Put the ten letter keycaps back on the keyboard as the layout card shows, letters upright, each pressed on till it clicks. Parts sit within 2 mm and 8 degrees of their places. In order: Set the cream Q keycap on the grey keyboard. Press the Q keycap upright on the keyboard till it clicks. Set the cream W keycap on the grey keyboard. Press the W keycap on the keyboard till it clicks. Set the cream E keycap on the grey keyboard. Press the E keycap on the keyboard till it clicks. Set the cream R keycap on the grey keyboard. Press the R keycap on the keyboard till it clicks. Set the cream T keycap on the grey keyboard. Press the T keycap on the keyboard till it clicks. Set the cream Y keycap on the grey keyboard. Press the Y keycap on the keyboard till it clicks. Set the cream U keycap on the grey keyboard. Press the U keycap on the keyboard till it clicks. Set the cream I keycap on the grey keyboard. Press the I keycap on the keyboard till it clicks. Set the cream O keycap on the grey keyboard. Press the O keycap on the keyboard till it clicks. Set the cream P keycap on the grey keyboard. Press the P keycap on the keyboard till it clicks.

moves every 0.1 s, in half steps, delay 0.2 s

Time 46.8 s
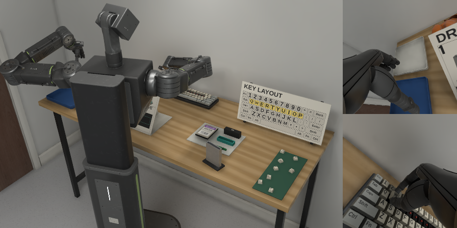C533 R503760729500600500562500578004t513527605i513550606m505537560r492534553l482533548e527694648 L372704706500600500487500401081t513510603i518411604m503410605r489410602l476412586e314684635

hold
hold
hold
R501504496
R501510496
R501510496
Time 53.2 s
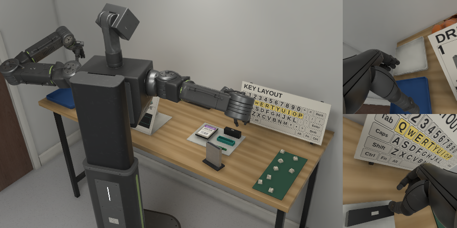C533 R576756614499600500597501525016t513519604i513560606m505537562r492534555l482533550e550682537 L372704705500600500487500401081t513510603i518411604m503410605r489410602l476412586e314683635

R620496380498524499500e456490450
R621494381500524500500e468488465
R625494383501524498500e478492479
R626498382501524498500e490494489
R621504388499522497500e502498501
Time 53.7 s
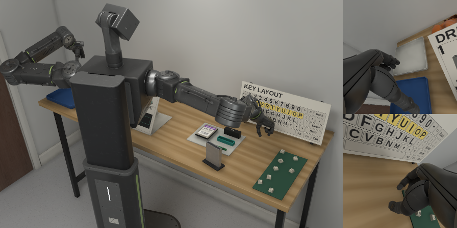C533 R596755593499600500599501511016t513519604i513560606m505537562r492534555l482533550e543681529 L372704705500600500487500401081t513510603i518411604m503410605r489410602l476412586e314683635

R613510397499522497500e508502513
R594524416499518497500
R576536435499514497500
R552546457498510499500
R533548476
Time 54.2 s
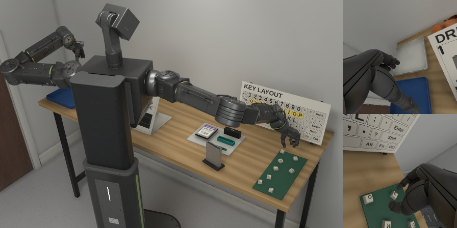C533 R618757573499600500600501497016t513519604i513560606m505537562r492534555l482533550e543680528 L372704705500600500487500401081t513510603i518411604m503410605r489410602l476412586e314683635

R517536489
hold
hold
hold
hold
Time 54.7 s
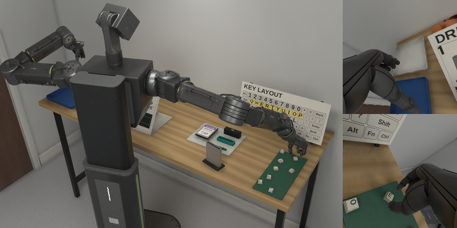C533 R624765569499600500600501494016t513519604i513560606m505537562r492534555l482533550e547682533 L372704705500600500487500401081t513510603i518411604m503410605r489410602l476412586e314683635

hold
hold
R497500501
R496500502
hold
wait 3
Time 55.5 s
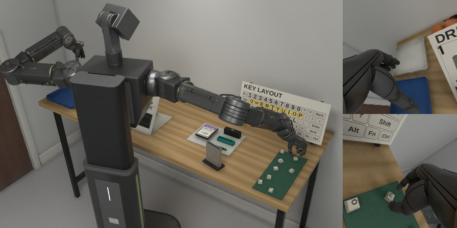C533 R623765569499600500600501494016t513519604i513560606m505537562r492534555l482533550e547682533 L372704705500600500487500401081t513510603i518411604m503410605r489410602l476412586e314683635

R501512503501500498500
R502522504
R501526506
R501522503
hold
hold
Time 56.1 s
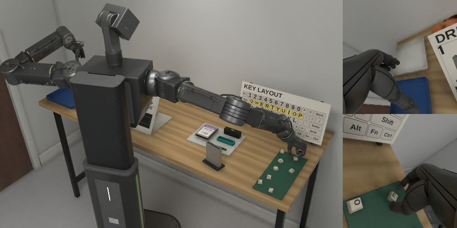C533 R624767570500600500600500494016t513519604i513560606m505537562r492534555l482533550e548683534 L372704705500600500487500401081t513510603i518411604m503410605r489410602l476412586e314683635

R498502499
Ri500499499
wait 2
R499500497i500498500
R499500494t501506499i501494499
Rt501515497i502486497m500500498r500500498l500500498
Rt502522493i503479493m500500497l501500498
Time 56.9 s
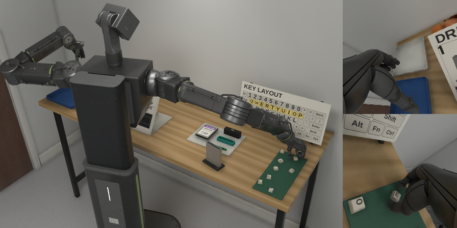C533 R624769570500600500600500494016t513519604i513560605m505537562r492534555l482533550e549684535 L372704705500600500487500401081t513510603i518411604m503410605r489410602l476412586e314683635

Rt499495501i499505501m500500501r500499501l500500501
R500500500t499490502i498510502m500500502r500500502
Rt499489502i498511502r500500502
Ri499506501
Ri499504501
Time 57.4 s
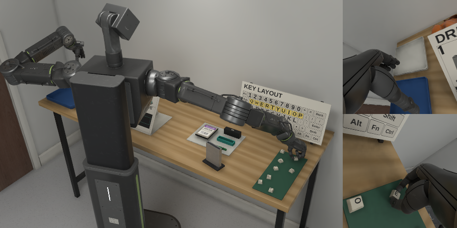C533 R624769570500600500600500494009t513524604i513555604m505537562r492534555l482533550e549684535 L372704705500600500487500401081t513510603i518411604m503410605r489410602l476412586e314683635

R500500500500496500500
R503500499500494500500
R503500499500494500500
Rt501500500
Rt500502500
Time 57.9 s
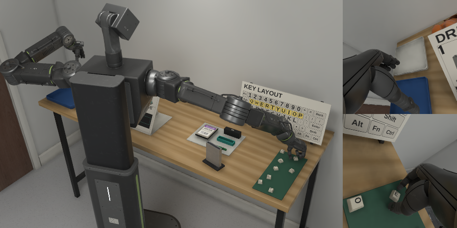C533 R624769570500600500600500496018t512517605i512559606m505537562r492534556l482533550e549683535 L372704705500600500487500401081t513510603i518411604m503410605r489410602l476412586e314683635

Rt500503500
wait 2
Rt500504500i500497500
R498502499t500506500i500494500
Rt500506500i500493500
Rt500505500i501492500
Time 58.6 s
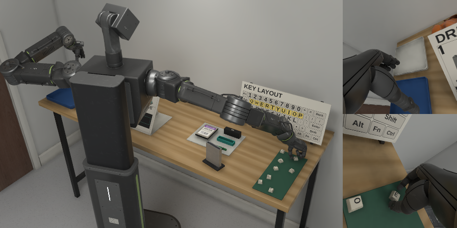C533 R624769570500600500600500497014t513521605i512559606m505537562r492534556l482533550e549683535 L372704705500600500487500401081t513510603i518411604m503410605r489410602l476412586e314683635

Rt500505500i501490499
Rt500505500i502488499
Rt500506500i502488499
R498502499t500502499
R498498499t500503498i501491497m500500499r500500499l501500499
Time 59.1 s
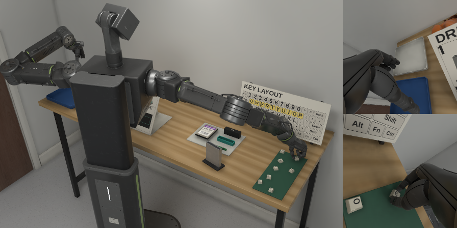C533 R624769570501600500600499497004t513529605i513554607m505537562r492534556l482533550e549683535 L372704705500600500487500401081t513510603i518411604m503410605r489410602l476412586e314683635

R498490499i501492497r500500498
R498478499m500500498l500500498
R498468499t501505499
R498472499
R497482501
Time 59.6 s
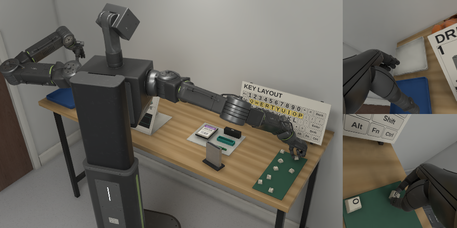C533 R624767570500600500600500497004t512527605i513550606m505537561r492534554l482533549e548683534 L372704705500600500487500401081t513510603i518411604m503410605r489410602l476412586e314683635

hold
R500496500
hold
hold
hold
hold
